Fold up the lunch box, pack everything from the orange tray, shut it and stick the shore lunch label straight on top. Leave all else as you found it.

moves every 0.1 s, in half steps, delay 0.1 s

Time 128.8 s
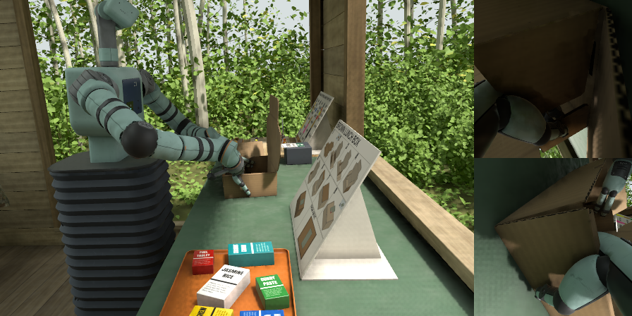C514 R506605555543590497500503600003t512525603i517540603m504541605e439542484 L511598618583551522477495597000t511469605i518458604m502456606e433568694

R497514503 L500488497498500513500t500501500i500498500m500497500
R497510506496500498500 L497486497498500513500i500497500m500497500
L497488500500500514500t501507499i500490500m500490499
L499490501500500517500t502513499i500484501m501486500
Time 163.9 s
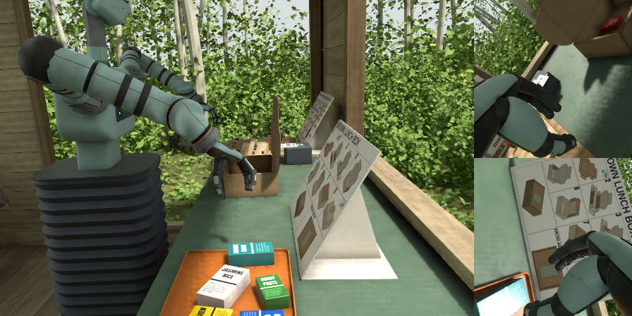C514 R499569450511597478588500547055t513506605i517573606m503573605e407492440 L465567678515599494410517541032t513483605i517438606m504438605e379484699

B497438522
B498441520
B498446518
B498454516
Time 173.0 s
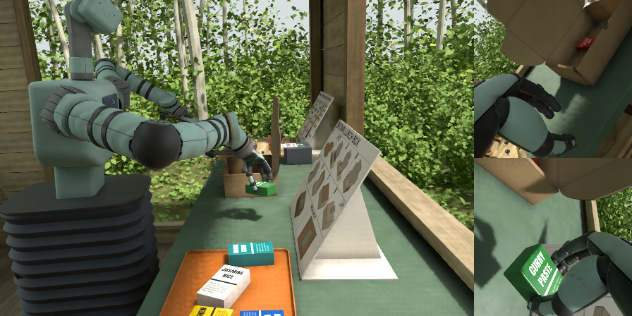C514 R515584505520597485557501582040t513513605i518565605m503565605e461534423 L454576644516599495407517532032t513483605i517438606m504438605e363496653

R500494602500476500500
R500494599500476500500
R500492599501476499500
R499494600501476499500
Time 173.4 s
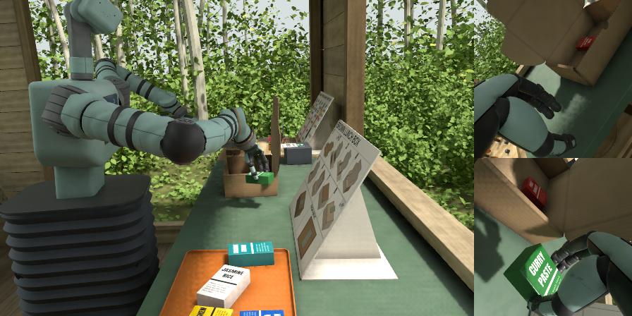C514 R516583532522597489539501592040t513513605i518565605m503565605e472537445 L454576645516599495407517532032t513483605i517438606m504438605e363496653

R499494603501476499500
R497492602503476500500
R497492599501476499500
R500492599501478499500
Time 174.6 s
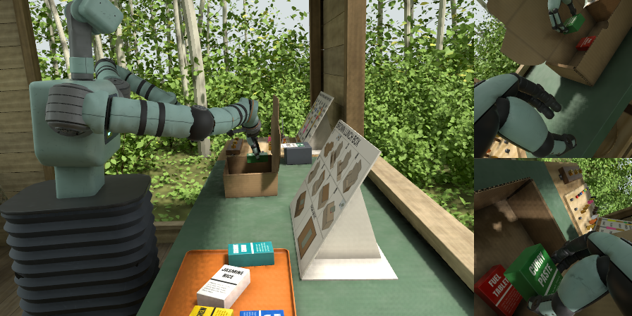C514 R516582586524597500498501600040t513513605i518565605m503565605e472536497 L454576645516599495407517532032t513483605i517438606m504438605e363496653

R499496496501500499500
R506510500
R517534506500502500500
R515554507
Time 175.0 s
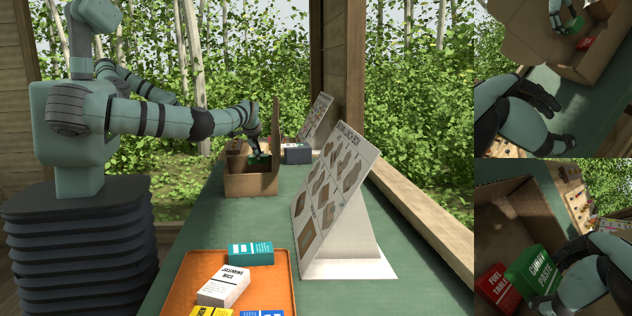C514 R517584586524597500498500600040t513513605i518565605m503565605e471536497 L454576644516599495407517532032t513483605i517438606m504438605e363496653

R506562503501502499500
R500554497e487518518
R497536494e493506513
R497518494e494502511
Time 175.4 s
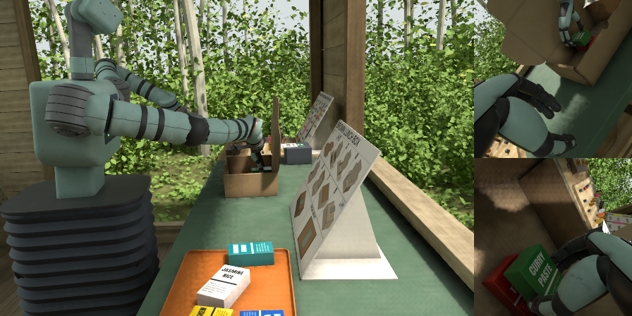C514 R519598587524597500500500600040t513513605i518565605m503565605e467541504 L454576645516599495407517532032t513483605i517438606m504438605e363496653

Re496500507
hold
hold
Rt502515498i499490499m501494499
R496498496t501505500i500497500m500498500
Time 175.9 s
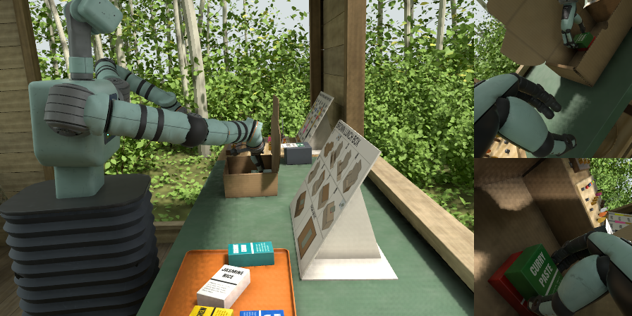C514 R519598587525597500500500600040t513513605i518565605m503565605e467541504 L454576645516599495407517532032t513483605i517438606m504438605e363496653

R494498494t500499500i500501500m500501500
R494500494t500499500i500501500m500501500
R494498494t500498500i500502500m500502500
R496496493t500498500i500502500m500502500
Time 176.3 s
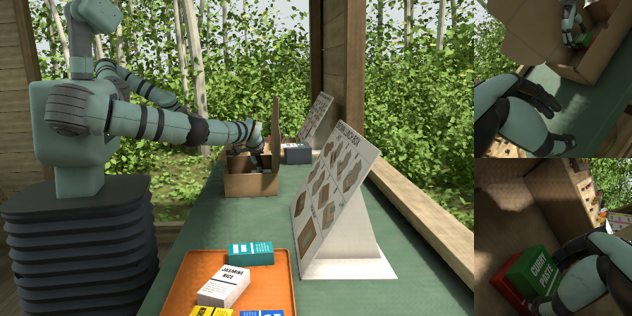C514 R519599587525597500500500600043t512511605i517567606m503567606e467541503 L454576645516599495407517532032t513483605i517438606m504438605e363496653

R497494494t500495500i500506500m500506500
R496486496
R497458494
R496432493e522464482
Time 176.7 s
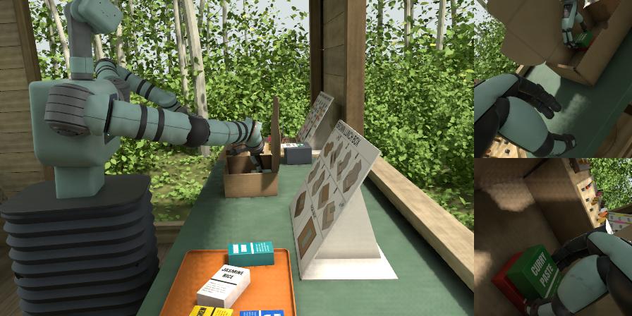C514 R519598586525597500500500600052t512507605i517572606m503572606e468541502 L454576645516599495407517532032t513483605i517438606m504438605e363496653

R480430491500502500500e525458471
R467444482500506500500e527464458
R469466455500514500500
R476486429499524501500
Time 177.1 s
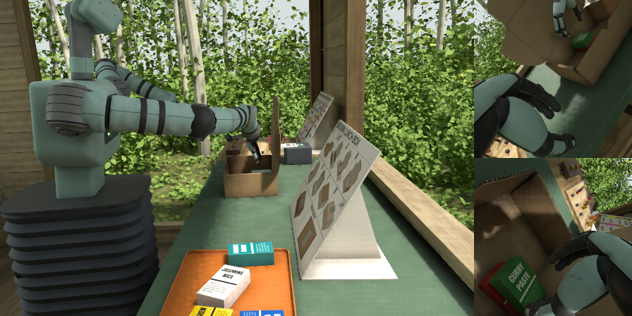C514 R515585584525597500502500600055t512506605i517573606m503573606e473533494 L454576645516599495407517532032t513483605i517438606m504438605e363496653

R480492409500530503500
R483494398500536503500
R483496392499538501500
R483496392499536501500
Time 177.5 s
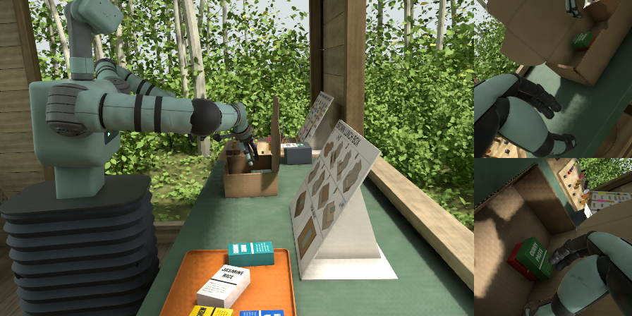C514 R511583565524597494524500597055t512506605i517573606m503573606e478529474 L454576644516599495407517532032t513483605i517438606m504438605e363496653

R485500391499536501500
R485502391499538501500
R486498392499536501500
R489496395499536501500
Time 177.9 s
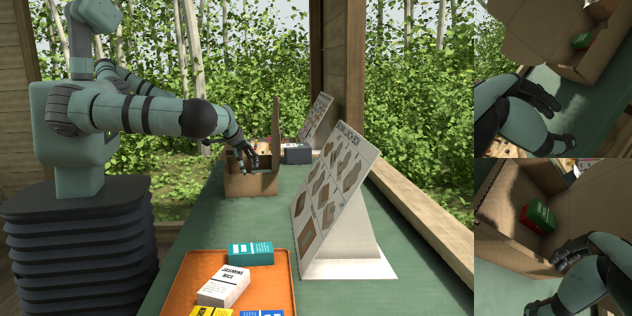C514 R507583541522597488550500587055t512506605i517573606m503573606e477527454 L454576644516599495407517532032t513483605i517438606m504438605e363496653

R486496395499536501500
R483496392499536501500
R482496391499536501500
R480496392499536501500
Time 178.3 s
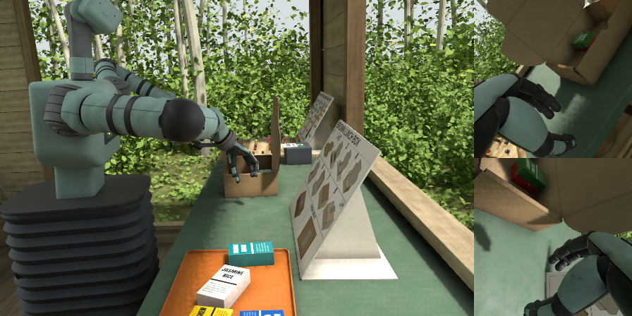C514 R503582514517597483573500568055t512506605i517573606m503573606e469524432 L454576644516599495407517532032t513483605i517438606m504438605e363496653

R480496392499538501500
R483494392497538500500
R482496393497536500500
R482498393499538501500e448470445
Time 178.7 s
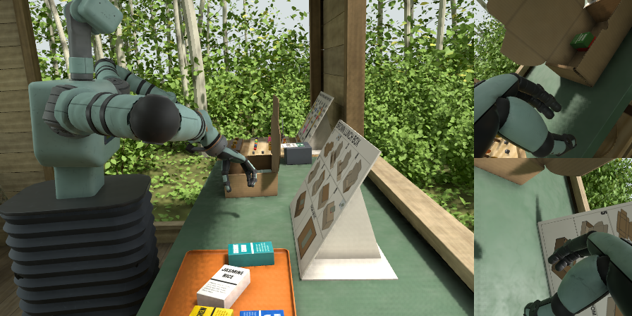C514 R499581491512597478589499546055t512506605i517573606m503573606e458520417 L454576644516599495407517532032t513483605i517438606m504438605e363496653

R483500392499538501500
R483498392499536501500
R482498391499536501500
R482498391499536501500
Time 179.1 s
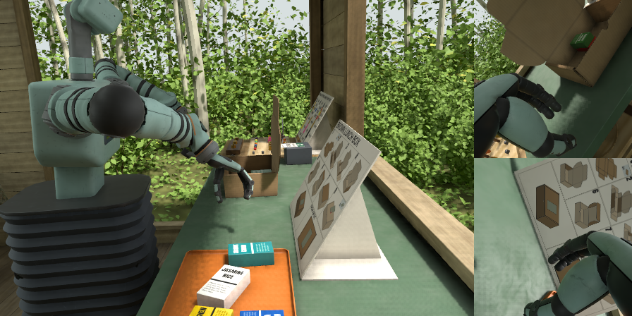C514 R495581470506597477597500523055t512506605i517573606m503573606e448515409 L454576644516599495407517532032t513483605i517438606m504438605e363497653

R480500389499536501500
R479498390497536500500
R477496395497538500500
R479496396499538501500
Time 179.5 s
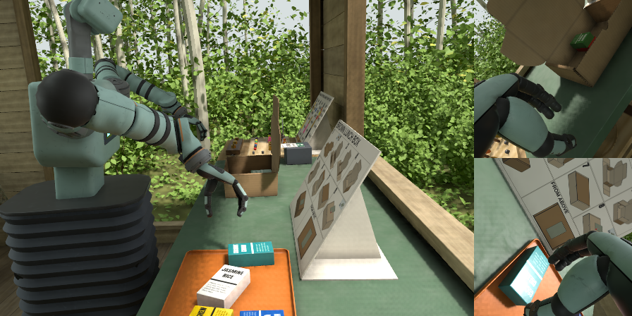C514 R489582443498597476600500492055t512506605i517573606m503573606e428507399 L454576644516599495407517532032t513483605i517438606m504438605e363496653

R482496396500536500500
R482494396500536500500
R483494406499532501500
R485496423497526500500
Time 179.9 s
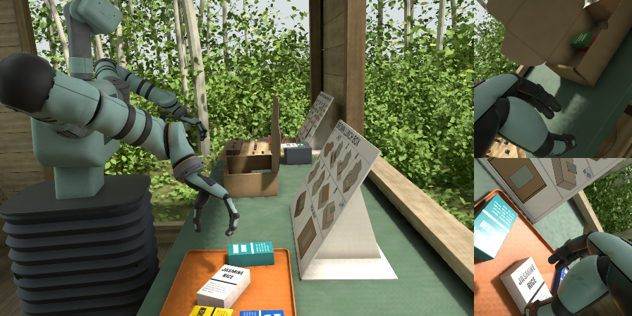C514 R485581423492597477595501468055t512506605i517573606m503573606e418501398 L454576644516599495407517532032t513483605i517438606m504438605e363497653

R491496456499516499500
R496496484
hold
hold
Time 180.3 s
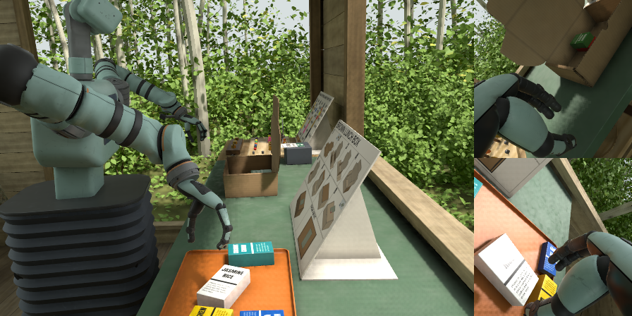C514 R482581412489597478590500456055t512506605i517573606m503573606e414499398 L454576644516599495407517532032t513483605i517438606m504438605e363496653

hold
hold
R518534496t500494500i500506500m500506500
R536570491
R534574490
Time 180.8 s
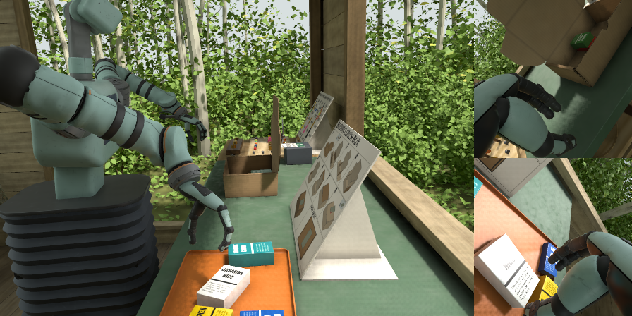C514 R484584412489597478590500456057t512505605i517574606m503574606e417501398 L454576644516599495407517532032t513483605i517438606m504438605e363496653

R521564494
R509552497
R500538500e525522506
R497528500
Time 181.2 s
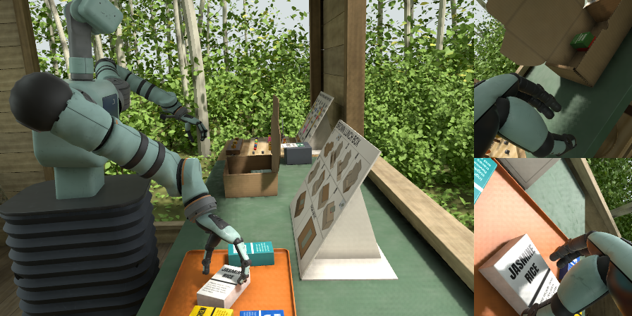C514 R490599411489597478590501456066t512500605i517579606m503579606e425510398 L455576644516599495407516532032t513483605i517438606m504438605e363496653

R497520500
R497510500
hold
hold
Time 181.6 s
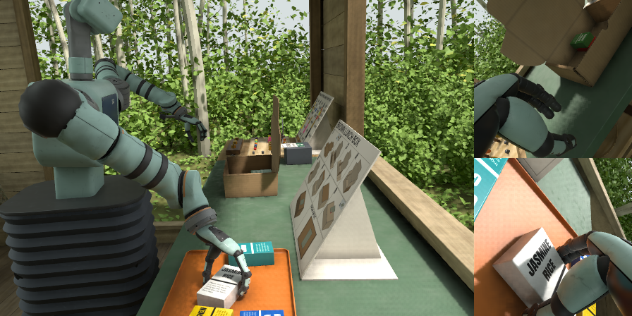C514 R489604411489597478590500457067t512500605i517579606m503579606e428512398 L454576644516599495407517532032t513483605i517438606m504438605e363496653

hold
Rt500502500i500499500m500498500
R499498501t500504500i500497500m500495500
hold
Rt500504500i500497500m500495500
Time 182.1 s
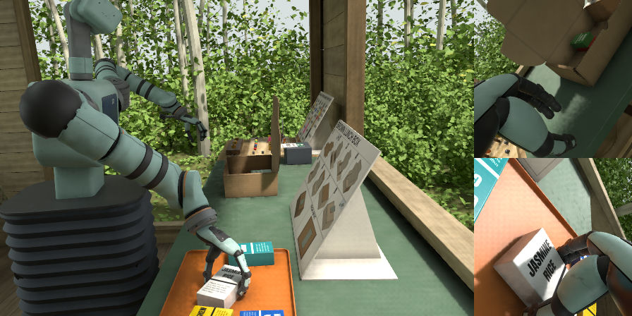C514 R490604411489597478590500457062t512502605i517577606m503576606e428512398 L454576644516599495407517532032t513483605i517438606m504438605e363496653

Rt500504500i500497500m500495500
Rt500504500i500497500m500500499
Rt500501500i500497500
Rt500499500i500497500
Rt500503500i500499500m500498500
Rt501512500i500494500m500495500
Rt501520499i500490500m500493500
Rt501520498i500489499
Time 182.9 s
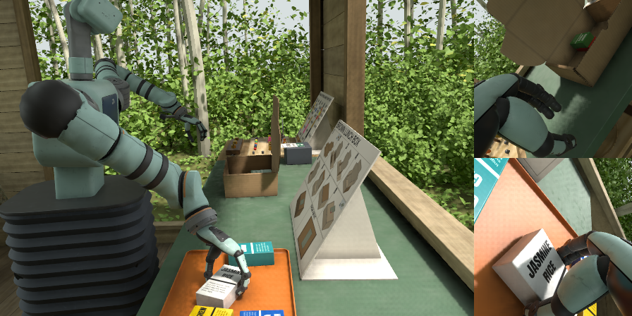C514 R490604411489597478590500457054t513506605i517573606m503573605e428513398 L454576644516599495407517532032t513483605i517438606m504438605e363496653

Ri500488499m501493499
Rm501492499
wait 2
R499470499
R500440497
R501416499
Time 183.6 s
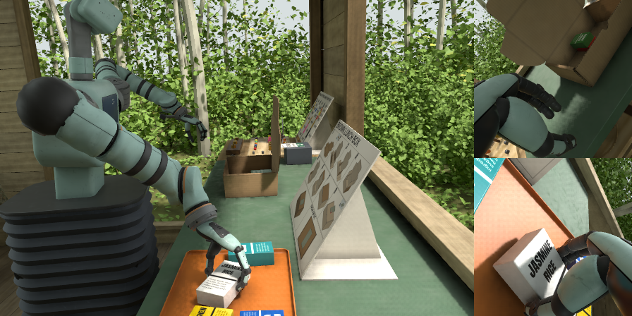C514 R490600411489597478590500457053t513507605i518572605m504573605e427511398 L454576644516599495407517532032t513483605i517438606m504438605e363496653

R501408504
R499436523499494501500
R499472542499486501500
R502490569500478500500
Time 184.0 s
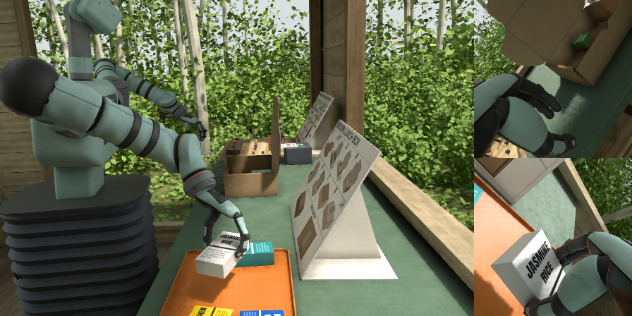C514 R490586414490597477591500460053t513507605i518572605m504573605e421504398 L454576644516599495407517532032t513483605i517438606m504438605e363496653

R506492591500472500500
R504492603500468500500
R503494608501468501500
R503496608501468501500e555522517
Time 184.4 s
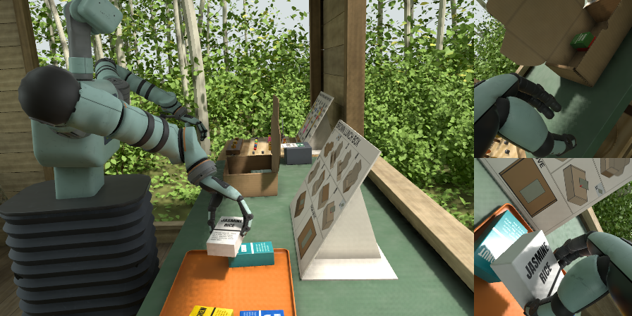C514 R492585434495597475598500480053t513507605i518572605m504573605e428507399 L454576644516599495407517532032t513483605i517438606m504438605e363496653

R501496606501466499500e557526523
R501494606501466499500e559524527
R501492606500466500500
R501492606500468500500
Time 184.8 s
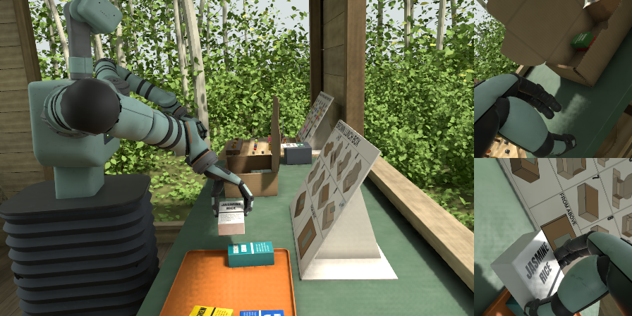C514 R494584458501597475600500506053t513507605i518572605m504573605e441513404 L454576644516599495407517532032t513483605i517438606m504438605e363496653

R501494606503468500500
R503496605503468500500
R506494605501468499500
R504494603500468500500
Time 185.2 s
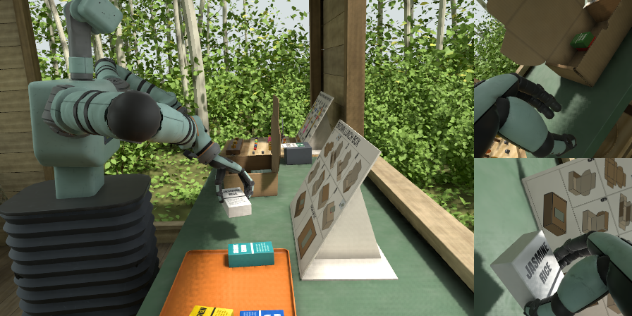C514 R496584482507597476595501530053t513507605i518572605m504573605e455519415 L454576644516599495407517532032t513483605i517438606m504438605e363496653

R503494602500468500500e553514568
R502494600503468500500e546510566
R503492602503466500500
R506494602501466499500
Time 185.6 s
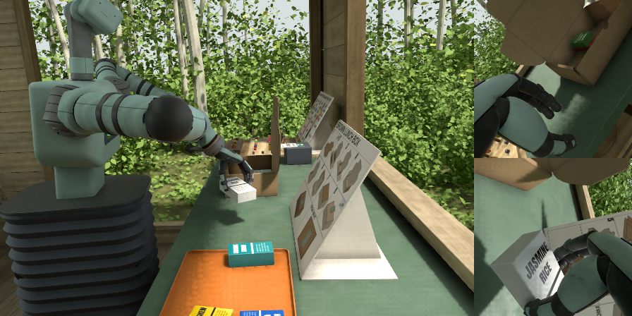C514 R498583506512597478585501552053t513507605i518572605m504573605e467523429 L454576644516599495407517532032t513483605i517438606m504438605e363496653

R507494603501466499500
R504494603503466500500
R503494602503468500500
R503494599501468499500
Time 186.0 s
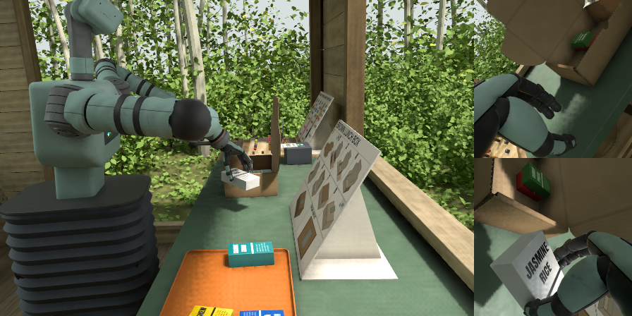C514 R500583530517597482569501572053t513507605i518572605m504573605e475526446 L454576645516599495407517532032t513483605i517438606m504438605e363496653

R502494600501468499500
R503492602503468500500
R503490602503468500500
R504490603503468500500e499500583
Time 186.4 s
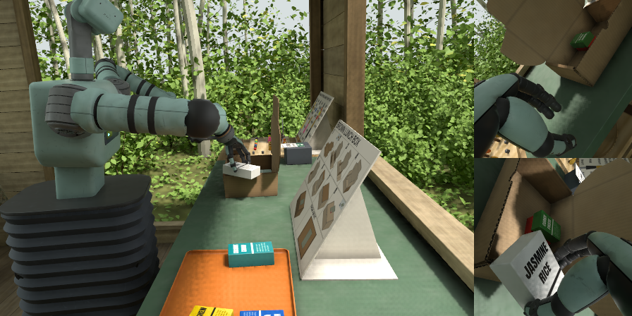C514 R501582554521597486549502587053t513507605i518572605m504572605e478528464 L454576645516599495407517532032t513483605i517438606m504438605e363496653

R504494603503468500500e493500586
R504494603503466497500
R504492601503466497500
R506490599503468500500
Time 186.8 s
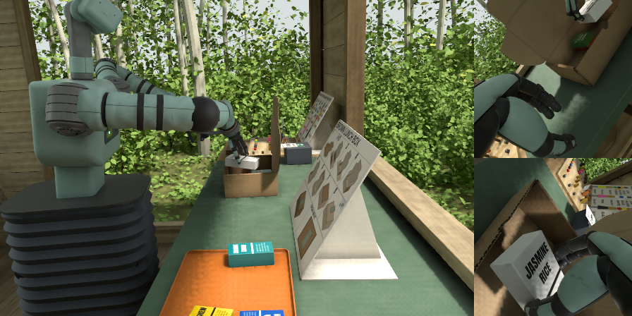C514 R502581581524597493523502597053t513507605i518572605m504572605e476529489 L454576645516599495407517532032t513483605i517438606m504438605e363496653

R507492595503468500500
R508492587503472497500
R507492571503478497500e452496589
R503494538504488499500e470490553
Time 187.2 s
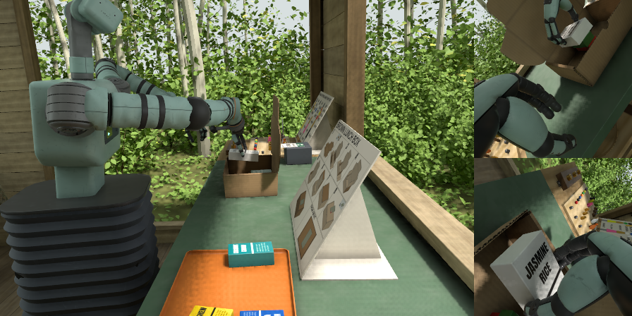C514 R503581600524597498503502600053t513507605i518572605m504572605e469530505 L454576645516599495407517532032t513483605i517438606m504438605e363496653

R503494509504496499500
hold
hold
hold
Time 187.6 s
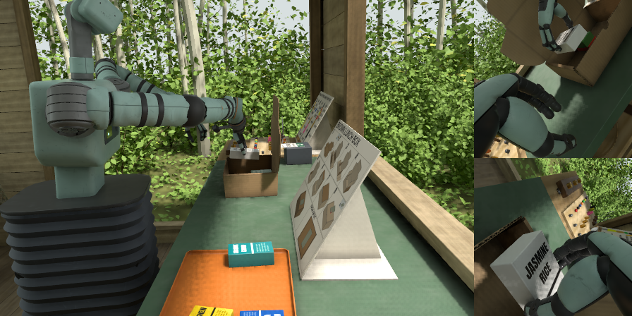C514 R504580603524597500499500600053t513507605i518572605m504572605e466529511 L454576644516599495407517532032t513483605i517438606m504438605e363496653

hold
hold
R497494494
R497494494
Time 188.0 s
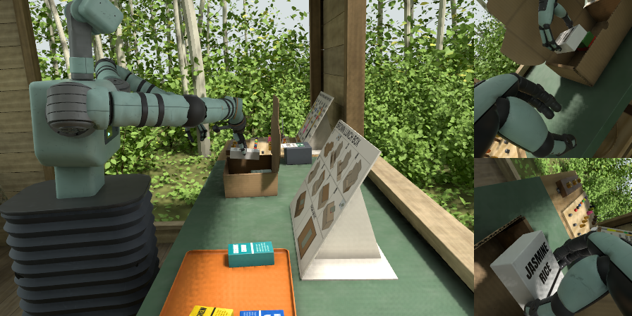C514 R504580603525597500500500600053t513507605i518572605m504572605e466529511 L454576645516599495407517532032t513483605i517438606m504438605e363496653

hold
hold
hold
R499502499e495520510 L499502499
R499516499e493556510 L499516499e503524500
